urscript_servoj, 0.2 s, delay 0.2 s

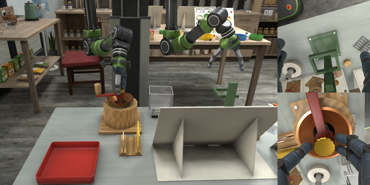R joints -29 -1 117 -23 -84 -146, 460 -57 918, -1 1 -100, -99 16 1, 40, tips 0 -29 146, 12 28 147, -12 28 147. L joints 32 -3 133 -23 -96 -152, 365 448 990, 0 0 -100, 36 93 0, 126, tips 0 75 145, 12 -74 147, -12 -74 147. Torso joints 656. Base. Camera 1419 -36 1356, -90 6 -43, 6 100 1
servoj([-0.5077, -0.0131, 2.0479, -0.4038, -1.4691, -2.5465]) # right
rq_move(174) # right
set_thumb([0.000, -0.029, 0.146]) # right
set_index([0.012, 0.028, 0.147]) # right
set_middle([-0.012, 0.028, 0.147]) # right
servoj([0.5542, -0.0535, 2.3254, -0.4048, -1.6737, -2.6564]) # left
rq_move(0) # left
set_thumb([0.000, 0.075, 0.145]) # left
set_index([0.012, -0.074, 0.147]) # left
set_middle([-0.012, -0.074, 0.147]) # left
set_torso([0.656])
set_base([0.000, 0.000, 0.0000])

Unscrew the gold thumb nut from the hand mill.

servoj([-0.5293, 0.0042, 2.0265, -0.4917, -1.5349, -2.4037]) # right
set_index([0.012, 0.029, 0.147]) # right
set_middle([-0.012, 0.029, 0.147]) # right
set_base([0.000, 0.000, -0.0002])
